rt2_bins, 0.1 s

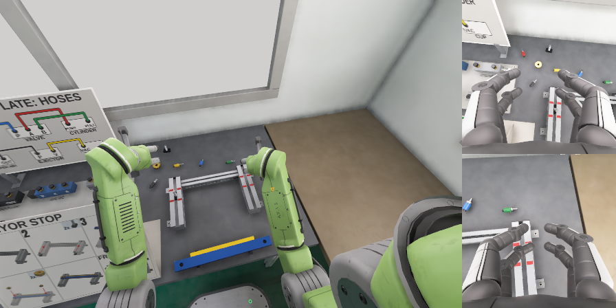R 535 -202 109, 58 -9 -81, -7 -100 6, 24, tips 18 -24 146, 18 16 145, -18 16 145, -18 -16 145. L 560 187 219, 64 6 -76, 10 -100 0, 60, tips 18 38 146, 18 -38 147, -18 -38 147, -18 38 147. Base. Camera 107 -15 744, 61 -13 -78, -20 -98 0

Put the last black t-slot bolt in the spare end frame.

0 133 131 126 131 123 127 202 128 125 129 128 133 130 128 133 130 128 123 130 128 128 128 128 128 128 135 128 128 128 128 128 128 128 128 128 128 128 128 128 128 128
